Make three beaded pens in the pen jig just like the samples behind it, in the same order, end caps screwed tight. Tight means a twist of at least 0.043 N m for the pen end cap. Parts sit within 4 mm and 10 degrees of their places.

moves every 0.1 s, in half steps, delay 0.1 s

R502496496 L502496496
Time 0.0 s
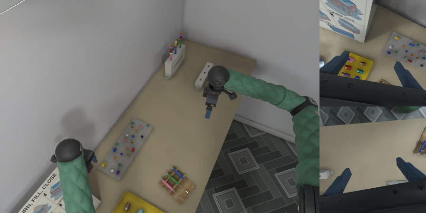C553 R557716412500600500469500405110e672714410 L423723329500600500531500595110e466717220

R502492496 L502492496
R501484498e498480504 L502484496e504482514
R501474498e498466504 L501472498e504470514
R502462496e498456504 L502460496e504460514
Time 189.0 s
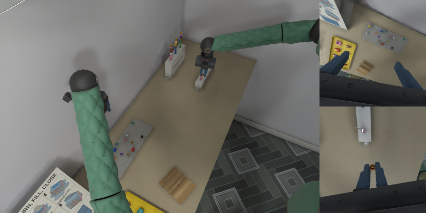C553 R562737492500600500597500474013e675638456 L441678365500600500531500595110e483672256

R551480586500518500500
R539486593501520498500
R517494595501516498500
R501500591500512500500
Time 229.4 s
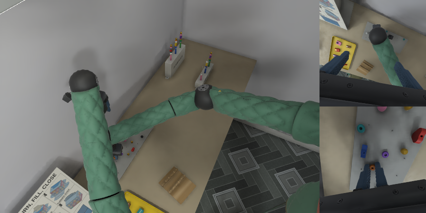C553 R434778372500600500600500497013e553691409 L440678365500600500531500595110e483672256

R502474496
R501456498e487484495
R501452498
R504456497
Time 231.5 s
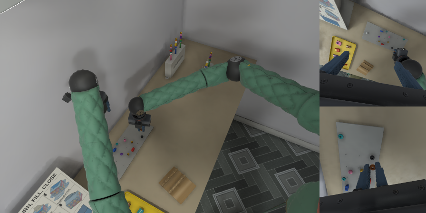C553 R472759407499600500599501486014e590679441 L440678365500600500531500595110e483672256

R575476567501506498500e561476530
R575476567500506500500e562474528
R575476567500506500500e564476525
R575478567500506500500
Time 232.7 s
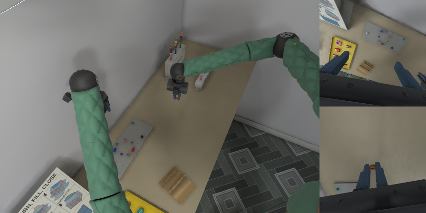C553 R521747454499600500596501473014e642658458 L441678366500600500531500595110e483672256

R577478568500506500500
R575478567500506500500
R577476568501506498500
R576478565501506498500
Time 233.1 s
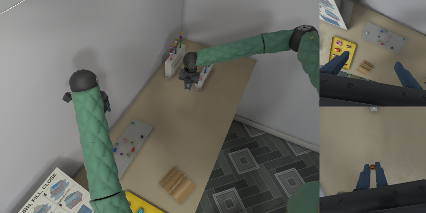C553 R538743469499600500595501468014e658650458 L441678366500600500531500595110e483672256

R573480566500504500500
R574478569500504500500
R572478570500504500500
R572480573500506500500
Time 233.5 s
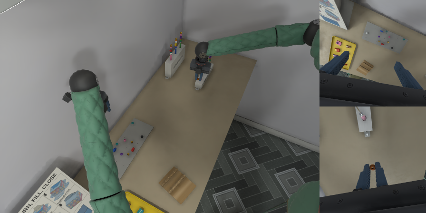C553 R554739485500600500594500465014e670642457 L441678365500600500531500595110e483672256

R568480577500506500500
R561480578500506500500
R550484585502508501500
R533488590503508499500
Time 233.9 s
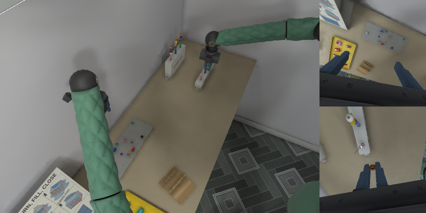C553 R568735503499600500592501461014e678636455 L441678365500600500531500595110e483672256

R519494596501508498500
R506498591500506500500
R497500573502504501500
R495500547503504499500
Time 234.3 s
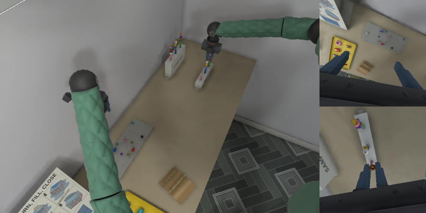C553 R571735523499600500590500456014e674639456 L440678366500600500531500595110e483672256

R496498520
hold
R501494498
hold
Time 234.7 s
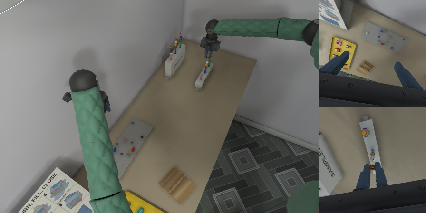C553 R570736528500600500589500455014e670641457 L441678366500600500531500595110e483672256

hold
hold
R507508504
R511518508e469516506
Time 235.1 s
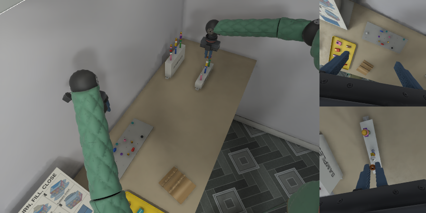C553 R570736528500600501589500455014e670642457 L441678366500600500531500595110e483672256

R508512506e468516505
Re473516504
hold
R502496496
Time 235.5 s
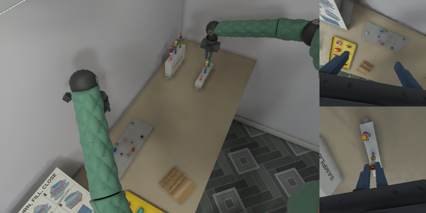C553 R571739530500600501589500455014e669642457 L441678366500600500531500595110e483672256

hold
hold
R502498496
R501502494
R499504493
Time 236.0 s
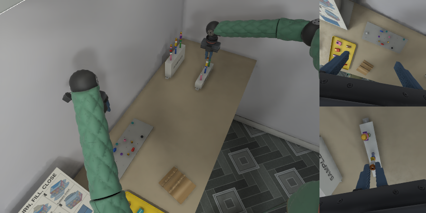C553 R572739530500600501589500455014e669642457 L441678366500600500531500595110e483672256

R499504493
R501504494
R500504496
R502506496
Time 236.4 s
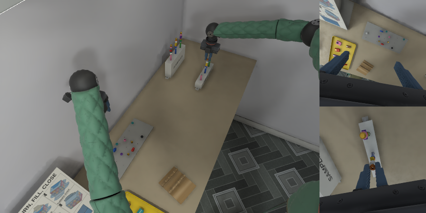C553 R571741529500600501589500455014e669642457 L441678365500600500531500595110e483672256

R502508496
R501506498
hold
hold
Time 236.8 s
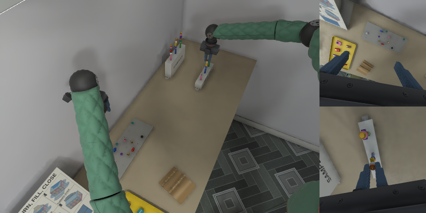C553 R571744529500600501589500455014e668643457 L441678366500600500531500595110e483672256

hold
hold
R502494496
R504492497
hold
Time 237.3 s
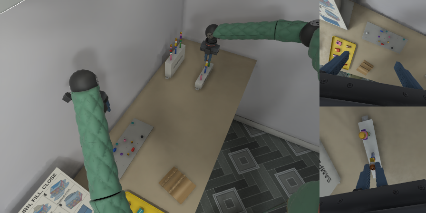C553 R571743529500600501589500455014e668643457 L441678365500600500531500595110e483672256

R502496496
hold
hold
R502494496499500502509
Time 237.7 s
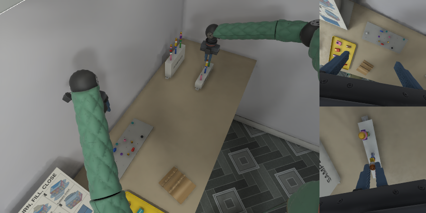C553 R571743529500600501589500455014e668643457 L441678365500600500531500595110e483672256

hold
R501496498500500500500
R501496498
R502492496
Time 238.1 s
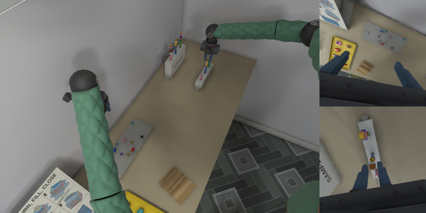C553 R571743529499600500589501455023e668643457 L441678365500600500531500595110e483672256

R502478496
R502464492
R511456467500496500500
R517458439500490500500
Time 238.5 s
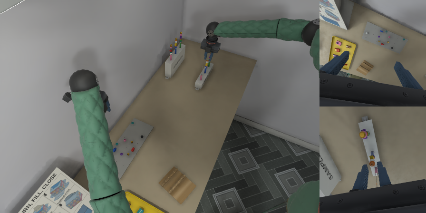C553 R571739528500600500589500455023e670642457 L440678366500600500531500595110e483672256

R509474414500488500500
R494494400500486500500
R474504400500482500500
R456506404500480500500
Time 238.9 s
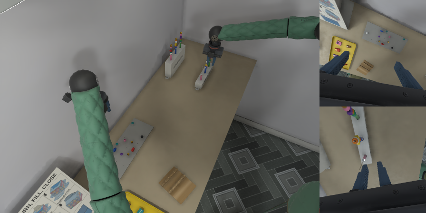C553 R572735509500600501593501464023e679635455 L441678365500600500531500595110e483672256

R442512410500482500500
R434514415498484499500
R431514420498486499500
R427516420499488502500
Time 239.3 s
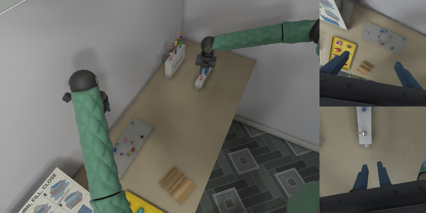C553 R558738490500600500597500477023e675638456 L440678366500600500531500595110e483672256

R428516423499490502500
R427518425500488500500
R426520427500488500500e421546508
R423520427500486500500
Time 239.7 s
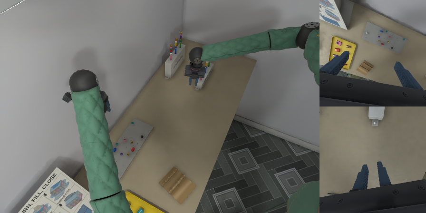C553 R542743474500600500599500486023e664646457 L441678365500600500531500595110e483672256

R422518429500486500500
R424520426500486500500
R425518428502486501500
R423518427501486503500
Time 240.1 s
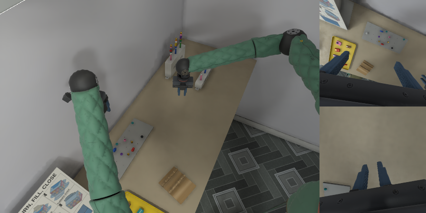C553 R525748458500600500600500497023e649655458 L440678366500600500531500595110e483672256

R423518427499486502500
R425518428500486500500
R423518427500484500500e401542481
R425518428500484500500
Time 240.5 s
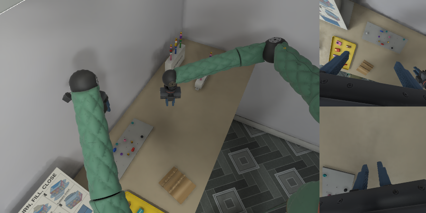C553 R507753443500600500600500508023e632664456 L440678365500600500531500595110e483672256

R427518429502486501500
R428520427502486501500
R424518426500486500500
R423518427500486500500
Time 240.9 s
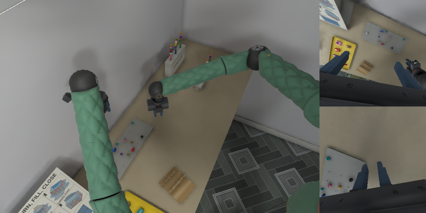C553 R490758427500600500598500519023e614671452 L440678365500600500531500595110e483672256

R425518428502486501500e402532459
R422520425501486503500
R420518425499486502500
R424518430500486500500
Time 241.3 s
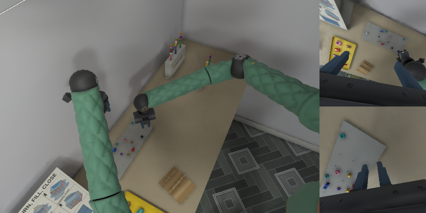C553 R473763412500600500596500529023e595678444 L440678365500600500531500595110e483672256

R427520432502486501500
R436522437502488501500
R456524454500492500500
R477522474499496502500
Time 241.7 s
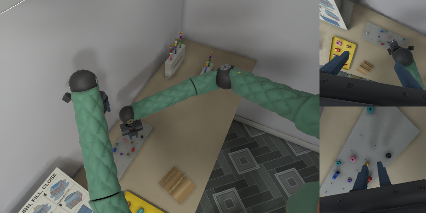C553 R458769398500600500592500539023e578683433 L440678365500600500531500595110e483672256

R492514489
hold
hold
hold
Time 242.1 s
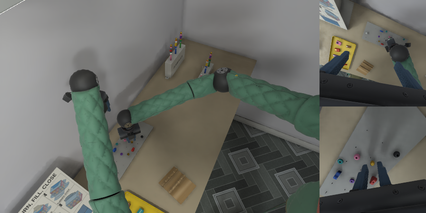C553 R456772396499600500592501540023e575686430 L441678366500600500531500595110e483672256

hold
hold
R499496497
Re480500487
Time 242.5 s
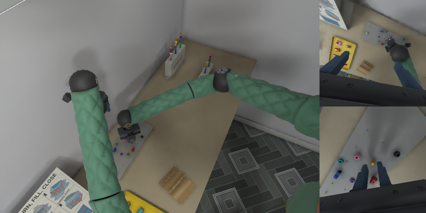C553 R455772396499600500592501540023e575686430 L440678365500600500531500595110e483672256

R501496498
hold
hold
hold
R502506496
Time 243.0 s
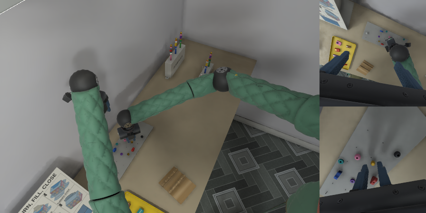C553 R455772396499600500592501540023e574685430 L441678366500600500531500595110e483672256

R502514496
R503518499
R502514501
R501510498
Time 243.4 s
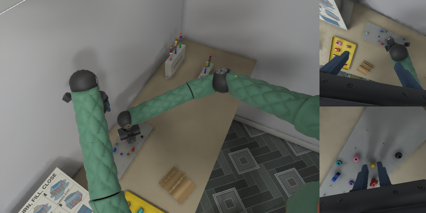C553 R455775396499600500592501540023e574686429 L440678365500600500531500595110e483672256

R500502496
hold
R501496498502498501486
hold
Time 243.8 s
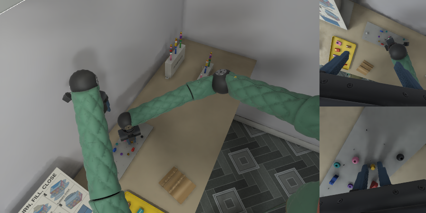C553 R455777396499600500592501540023e574687429 L441678366500600500531500595110e483672256

R501496498500500500500
hold
R502496496
hold
